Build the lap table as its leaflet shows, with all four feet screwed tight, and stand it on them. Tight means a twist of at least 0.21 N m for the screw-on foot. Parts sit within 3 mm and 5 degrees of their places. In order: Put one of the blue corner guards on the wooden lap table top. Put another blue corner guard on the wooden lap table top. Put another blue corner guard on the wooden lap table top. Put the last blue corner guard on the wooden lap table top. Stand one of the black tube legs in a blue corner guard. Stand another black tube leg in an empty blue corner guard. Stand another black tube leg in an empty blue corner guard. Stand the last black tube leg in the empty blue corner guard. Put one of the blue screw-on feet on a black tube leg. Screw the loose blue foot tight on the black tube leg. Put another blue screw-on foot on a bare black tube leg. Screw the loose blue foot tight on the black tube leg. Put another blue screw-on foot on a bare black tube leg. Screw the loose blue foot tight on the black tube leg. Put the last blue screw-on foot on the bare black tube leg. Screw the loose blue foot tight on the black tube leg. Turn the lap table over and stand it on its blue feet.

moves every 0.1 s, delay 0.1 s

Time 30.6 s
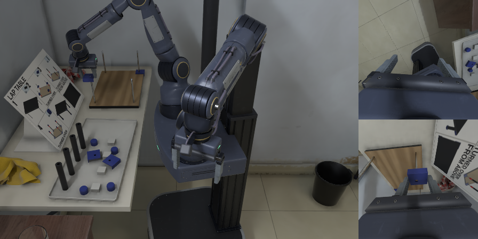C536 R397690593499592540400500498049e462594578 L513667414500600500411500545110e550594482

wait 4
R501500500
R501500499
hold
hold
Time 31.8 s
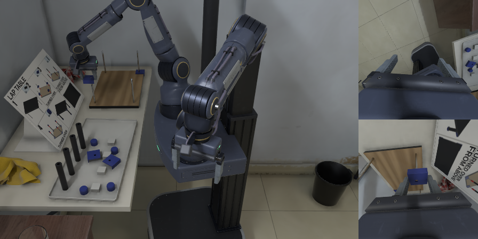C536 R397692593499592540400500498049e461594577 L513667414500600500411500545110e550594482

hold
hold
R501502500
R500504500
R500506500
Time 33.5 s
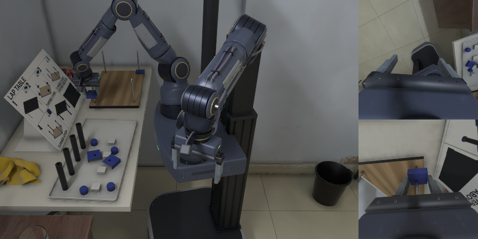C536 R397714593500591540400500498049e449600570 L513667414500600500411500545110e550594482

R500522499
R500516499
R500513500
R501508500
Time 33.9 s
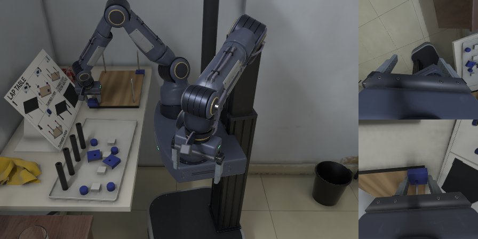C536 R397724593499591540400500498049e443606566 L513667414500600500411500545110e550594482

hold
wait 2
R501499500500500500515
R501499500500500500512
hold
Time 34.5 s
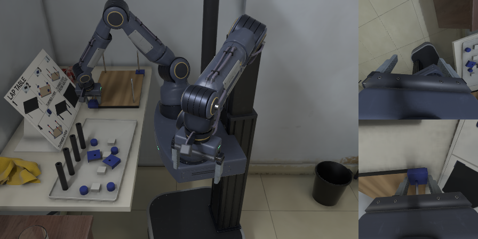C536 R397725593499592540400500498049e441607566 L513667414500600500411500545110e550594482

hold
hold
hold
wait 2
R501485499500498500500
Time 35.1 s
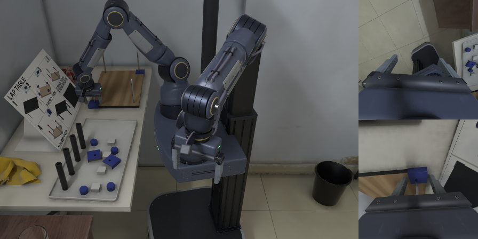C536 R397725592499592540400500498061e441607566 L513667414500600500411500545110e550594482

R502470494500495500500
R506460478499486500500
R511461461499477500500
R514461449499471500500
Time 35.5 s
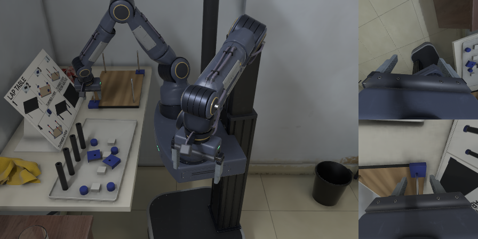C536 R398715589496592540401500489061e449601568 L513667414500600500411500545110e550594482

R516461445500468500500
R516463444499468500500
R516467444499467499503
R514476443499467499500e519493506
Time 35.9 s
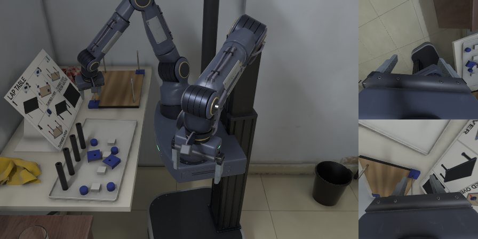C536 R403699567479592533415499448061e465592573 L513667414500600500411500545110e550594482

R514485442500467499500e512496498
R515493440499467499500e506499493
R517498440499467499503
R518503443499468499495
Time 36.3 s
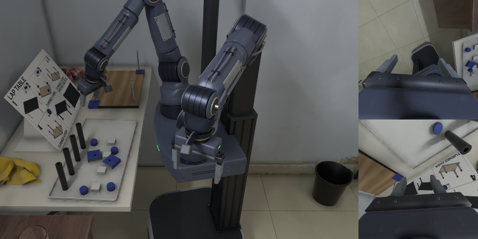C536 R407692542468593520448500415064e471590573 L513667414500600500411500545110e550594482

R519508443499467499500
R519519443499467499500
R517530446499469499500
R515540450500472499500
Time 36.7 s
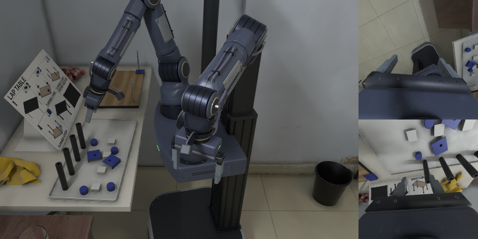C536 R414696518464593503492500400059e469592566 L513667414500600500411500545110e550594482

R512544456500476499500
R508541471499484499500e488517462
R504531487499492499500
R502518497
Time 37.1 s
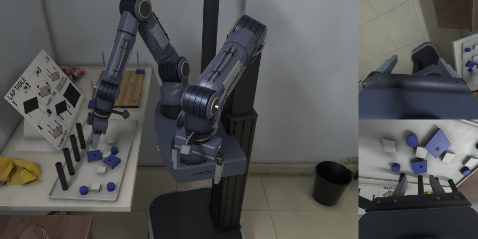C536 R418712500466594491525500403059e462598550 L513667414500600500411500545110e550594482

R500506501
hold
hold
hold
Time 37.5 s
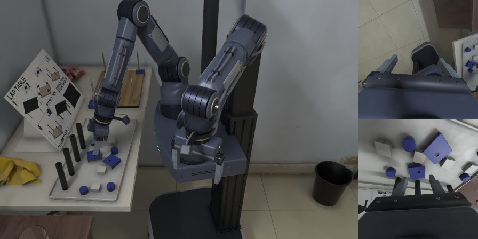C536 R418717499467594490528500404059e461600546 L513667414500600500411500545110e550594482

hold
hold
R500500502
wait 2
R500499501
hold
R500504501
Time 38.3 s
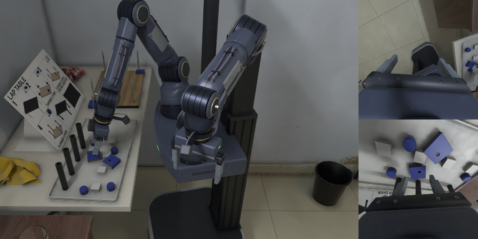C536 R418717499467594490527500404059e460600547 L513667414500600500411500545110e550594482

R500513501
R500519501
R500520501
R500514501
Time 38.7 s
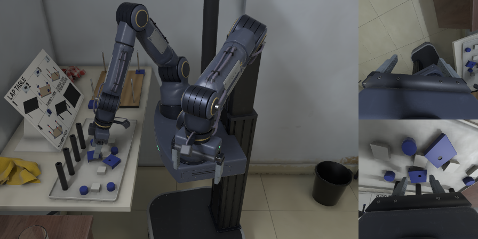C536 R418723499467594490528500404059e460602543 L513667414500600500411500545110e550594482

R501507501
hold
hold
R500500501500500500460
R500500501500500500460
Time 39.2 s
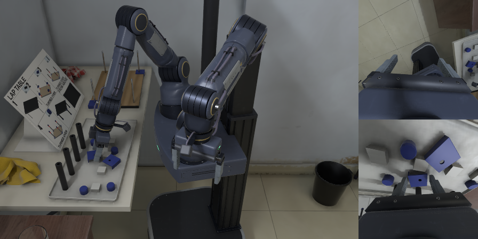C536 R418726499467594490527500404059e460604540 L513667414500600500411500545110e550594482

R500499501500500500460
R500499501500500500460
R500499501500500500490
R501500501500500500490
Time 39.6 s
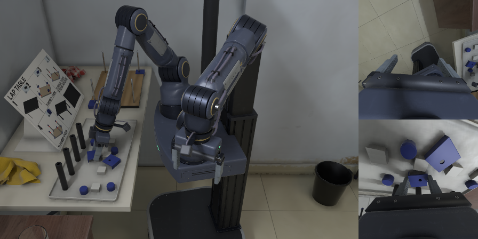C536 R418726499467594490528500404049e459604540 L513667414500600500411500545110e550594482

R501499501499500501490
hold
R500499501500500500500
R500500501
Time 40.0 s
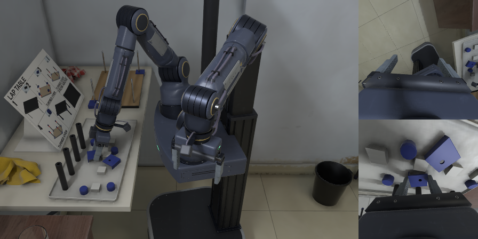C536 R418726499466593490528500404049e460604539 L513667414500600500411500545110e550594482

hold
hold
hold
R501485504500503500500
R502470510500508500500
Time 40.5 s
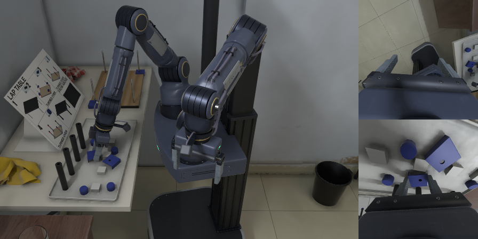C536 R418726499466594490527500404049e460604539 L513667414500600500411500545110e550594482

R503465521500518500500
R505468530500528500500
R507470535500533500500
R507469537500534500500
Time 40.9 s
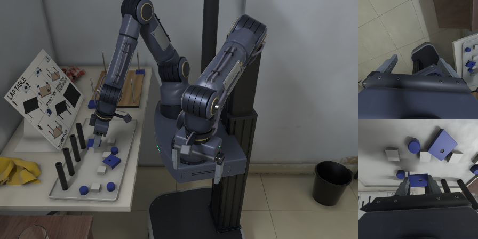C536 R419713507465594498504500400049e465597549 L513667414500600500411500545110e550594482

R507468537500534500500e521487522
R506468536501534500500
R507469535501533500500
R507470536501533500500
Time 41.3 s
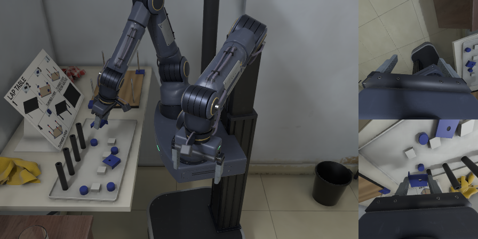C536 R423701521468594514458499409049e474592558 L513667414500600500411500545110e550594482

R508472536500534500500
R508476536500534499500
R508481534500534499500
R508484534501534500500
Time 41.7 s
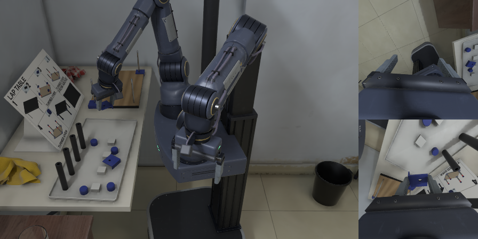C536 R427689535478594527421499438049e479589568 L513667414500600500411500545110e550594482

R509489535501534500500
R510493534501533500500e505499513
R510497534500534500500e504499512
R509499533500533500500
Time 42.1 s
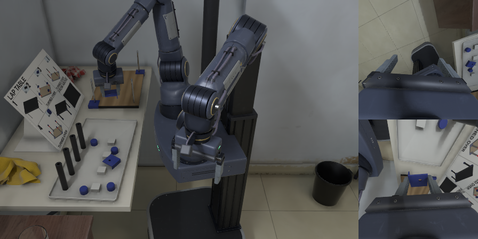C536 R431685548494594534402500482049e481588575 L513667414500600500411500545110e550594482

R509500533500533499500
R510500532500533500500
R510500531500533500500
R509500531501532500500
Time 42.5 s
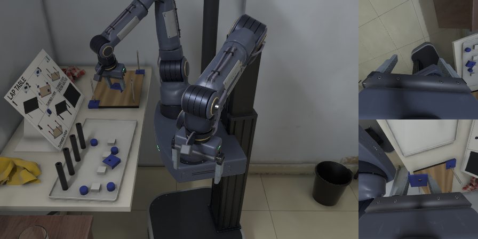C536 R435684561510594533405500530049e482588582 L513667414500600500411500545110e550594482

R509500532501533499500
R508500530500533500500
R508500530500534500500
R507501530500533500500
